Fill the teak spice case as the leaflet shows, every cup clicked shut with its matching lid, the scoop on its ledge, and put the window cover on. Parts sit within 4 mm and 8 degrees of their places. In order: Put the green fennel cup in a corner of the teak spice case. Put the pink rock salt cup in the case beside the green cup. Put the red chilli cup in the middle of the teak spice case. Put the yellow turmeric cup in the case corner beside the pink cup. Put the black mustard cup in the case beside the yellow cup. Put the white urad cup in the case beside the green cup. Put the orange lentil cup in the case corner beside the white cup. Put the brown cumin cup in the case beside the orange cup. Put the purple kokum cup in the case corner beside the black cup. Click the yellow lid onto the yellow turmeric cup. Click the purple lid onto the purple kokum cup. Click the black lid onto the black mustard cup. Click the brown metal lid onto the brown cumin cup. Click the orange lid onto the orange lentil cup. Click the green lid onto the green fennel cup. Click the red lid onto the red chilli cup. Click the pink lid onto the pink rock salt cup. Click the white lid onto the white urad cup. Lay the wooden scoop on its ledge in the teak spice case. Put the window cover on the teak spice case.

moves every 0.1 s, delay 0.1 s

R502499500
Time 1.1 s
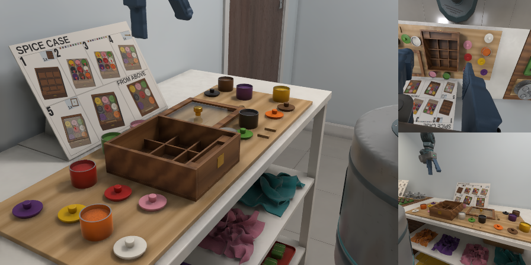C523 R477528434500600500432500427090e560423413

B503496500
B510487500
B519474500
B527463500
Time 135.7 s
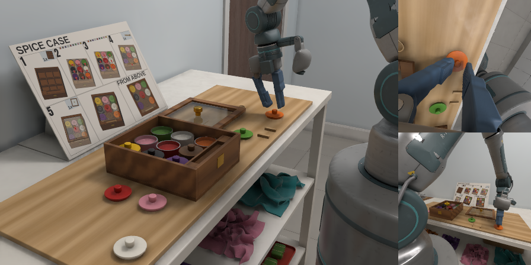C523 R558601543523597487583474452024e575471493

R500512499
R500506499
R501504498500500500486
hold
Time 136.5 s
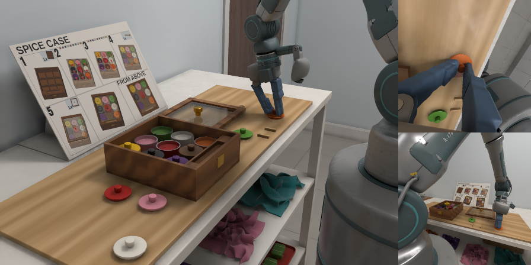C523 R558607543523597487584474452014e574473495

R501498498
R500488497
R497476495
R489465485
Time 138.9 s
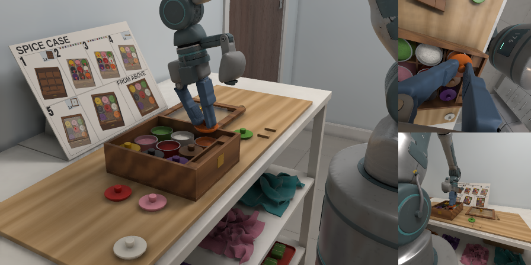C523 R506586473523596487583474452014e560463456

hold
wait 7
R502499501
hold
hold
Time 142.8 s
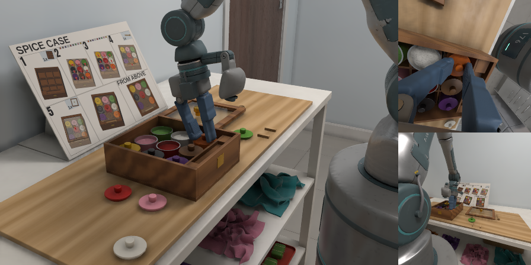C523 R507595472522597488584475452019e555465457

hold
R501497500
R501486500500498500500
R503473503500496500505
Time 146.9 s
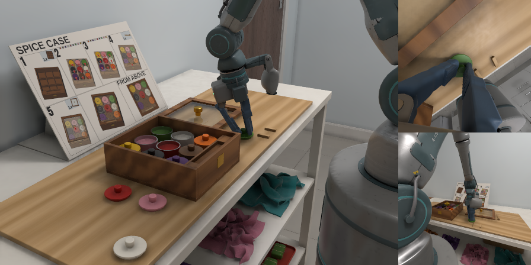C523 R532607509525597503596475513014e560467473

R502500499
R502490499500498500500
R500478498500494500500
R489466496500489500500
R477462493500484500500
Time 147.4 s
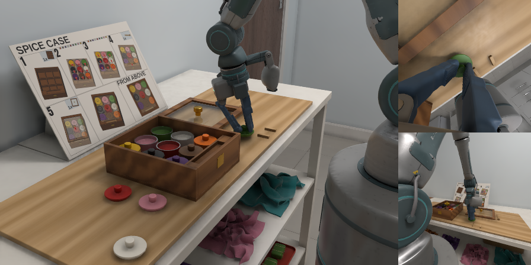C523 R532603509525597504595475516014e563465471

R466467489500481500500
R460475487500481500500
R456481486500481500500
R454483486500481500500
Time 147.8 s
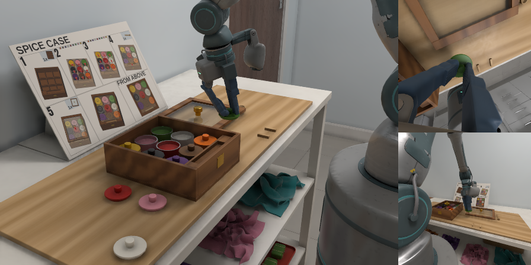C523 R522591506524597510590474536014e564462463

R454484486500481500500
R454485486499482501500
R455486486499482501500
R455487486500481501500
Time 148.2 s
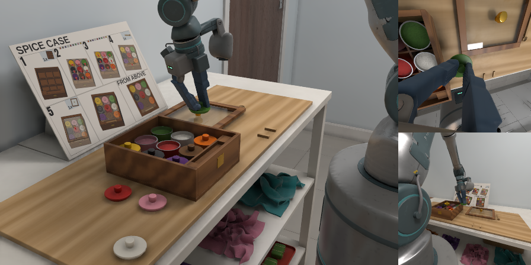C523 R500584499520596517574474561014e558465459

R456496486500481501500
R459504487500482501500
R473512492500486501500
R488514497500490501500
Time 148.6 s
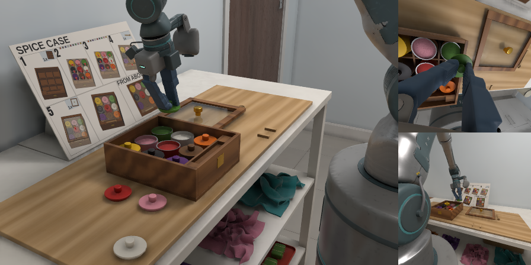C523 R482582493516597521556474579014e549469456

R498511499500494501500
R500505500
R501501500
hold
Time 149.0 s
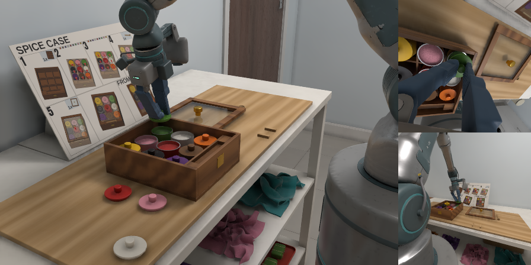C523 R478586492513597523548474584014e546471456

hold
hold
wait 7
R504503499
R505509498
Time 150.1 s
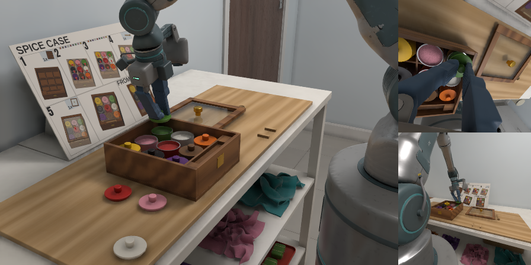C523 R478587492513597523548474584014e546471456

R504513499
R501514501
R501513502
R502511502
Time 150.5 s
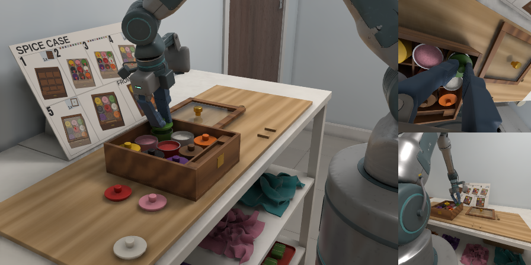C523 R479593492513597522548474584014e544472457

R502510501
R502510501
R502508501
R502506501
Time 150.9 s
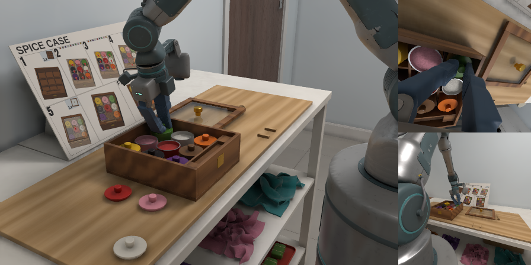C523 R479596492512597523548474584014e542474457

R502494501
R502483501
R502481501
R503488500
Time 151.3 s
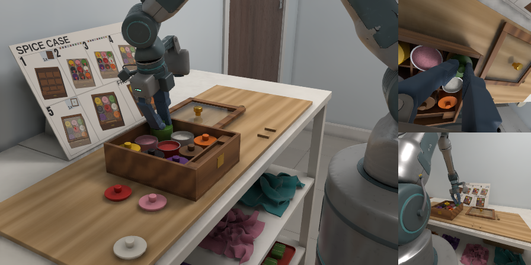C523 R479592493513597522548474584014e544473457

hold
hold
hold
R502508501
R502516501500500500515
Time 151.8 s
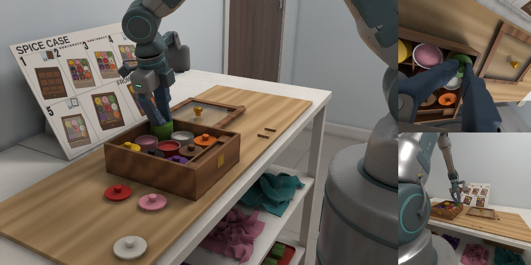C523 R479591492513597522548474584014e545472457

R502514501500500500505
R501505501
hold
R500501500
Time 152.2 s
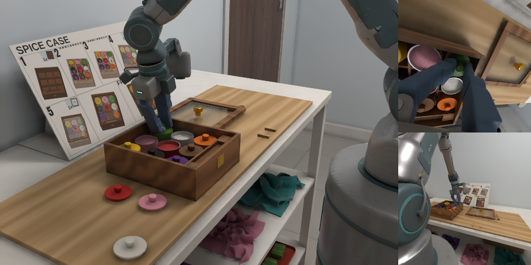C523 R479595493512597522548475584019e543473457

R501490500
R500478497500500500505
R497466486
R493464473
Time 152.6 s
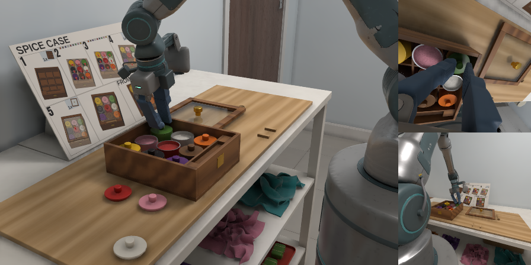C523 R479590492513597522548475584019e544472457

R488474461
R485488454
R484499450
R485503450500501500500
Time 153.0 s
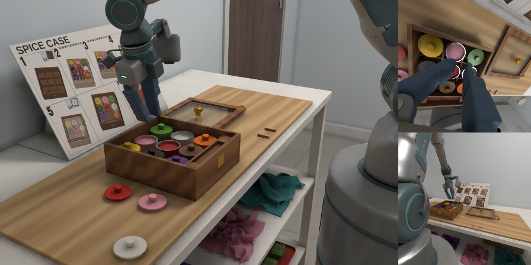C523 R473582475513597523548474584023e546470449

R485505450
R484505450
R484507450
R485511452
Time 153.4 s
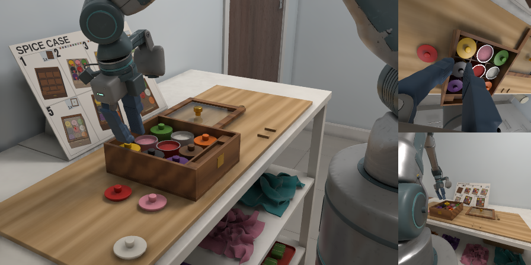C523 R467584455513596523549474583024e541473441

R488522461
R491531472
R496529485
R500520495
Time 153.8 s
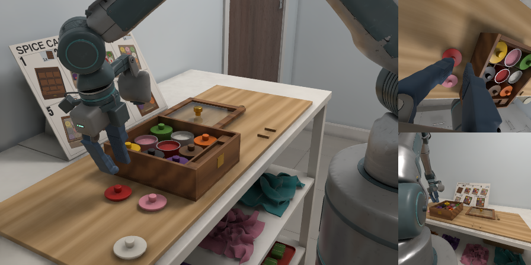C523 R462594440513596523548473583024e534480433

R502510500
R502505501
hold
hold
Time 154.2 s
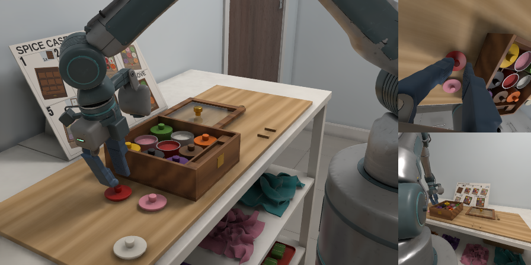C523 R462599439513597523548474584024e531482432

hold
R501499500
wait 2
R501498500
hold
R501499500
R501504499
R501510498
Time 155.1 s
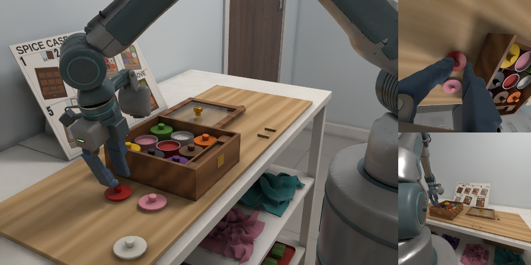C523 R461599439513597522548474584024e531482432

R502515499
R502516500
R501511500
R501506500
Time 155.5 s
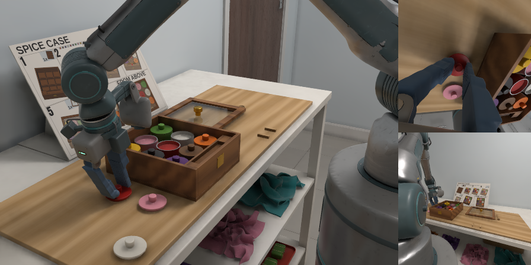C523 R462606439513597522549474583023e529485432

R501503500500500500485
hold
hold
hold
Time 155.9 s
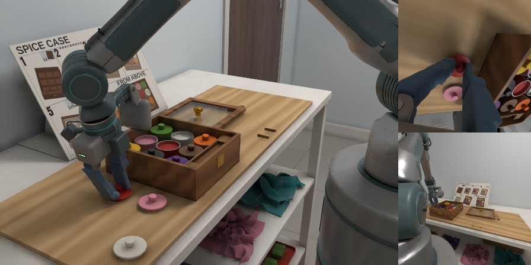C523 R461606439513597522549475584022e528485432

hold
hold
hold
R502500501
R502497501
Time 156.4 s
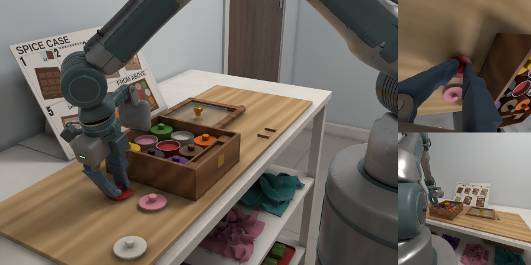C523 R461606439513597523549474583014e528486432

R502488501
R501475500
R501460500
R503451502
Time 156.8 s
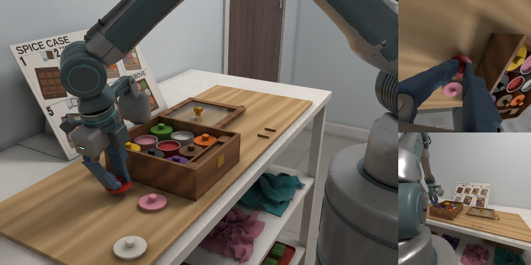C523 R461602439513597522548474584014e530484432

R510452512
R518459523
R526471534
R530480539
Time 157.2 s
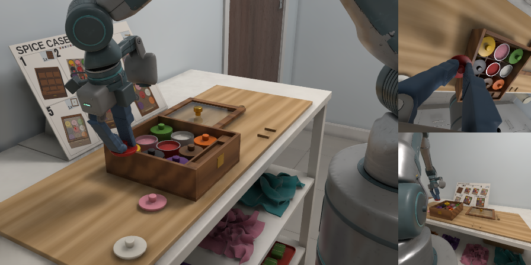C523 R466583445513597522549475584014e539475435

R532488542
R532493542
R530503540
R527512535
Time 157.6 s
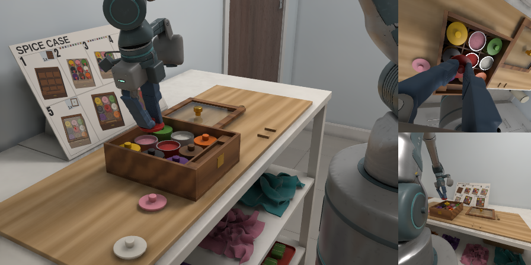C523 R478579462513597522549475584014e550467442

R518516523
R509515510
R503510502
R502505500
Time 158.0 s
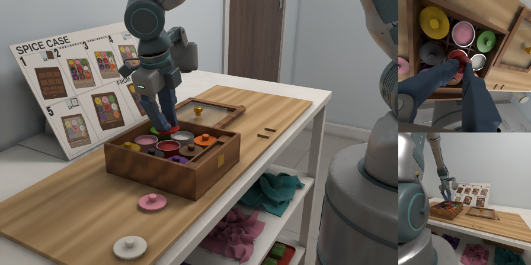C523 R484585471513597522548474584014e552466446

R502501500
hold
hold
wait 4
R500503501
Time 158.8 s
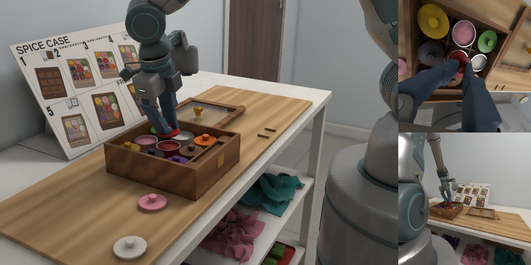C523 R484587471513597522548474584014e551466446

R500509502
R500513502
R501513501
R501511500
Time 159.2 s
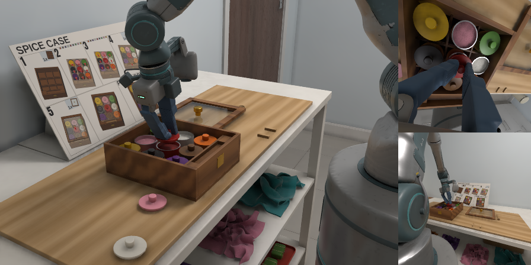C523 R484590471514597522548474583014e549468447

R502510500
R501511500
R501511500
R501508500
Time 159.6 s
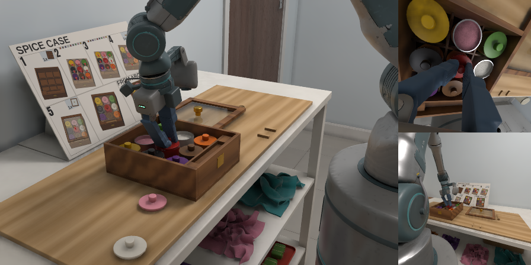C523 R484595471513597522548474584014e546470447

R501505500
R501493500
R502482500
R502480500
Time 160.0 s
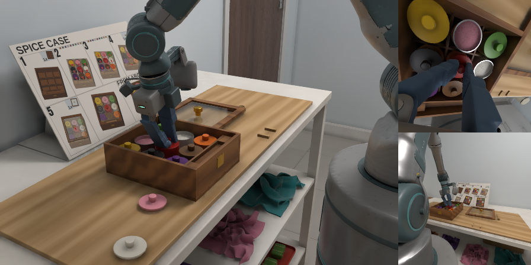C523 R484595471513597523548474584014e546470447

hold
hold
hold
hold
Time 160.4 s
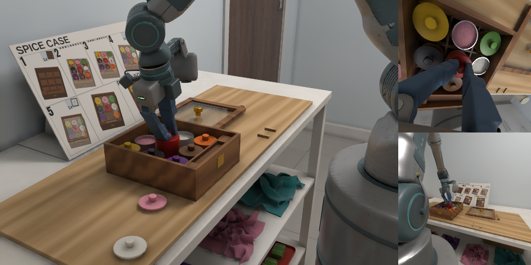C523 R484591471513597522548474584014e549468447

hold
R502508500
R501516500500500500514
R501514500500500500505
R501504500
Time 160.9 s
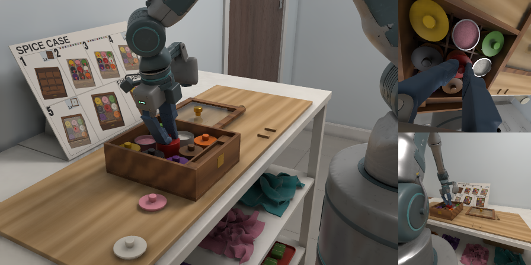C523 R484594471513597522548474584014e547469447

hold
R502498500
R501486499
R501473496500500500505
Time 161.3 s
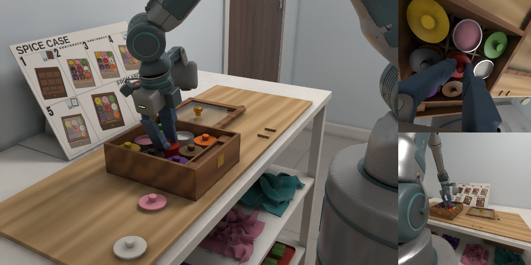C523 R484595471513597522549474584019e546470447

R499465482
R498468465
R496480451
R495495445
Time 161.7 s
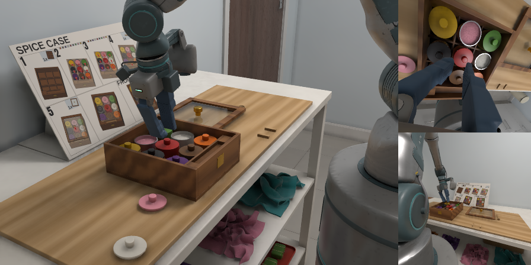C523 R484585467513597522549474584024e552466444

R494506443
R494512444499500500500
R495522452
R497532462
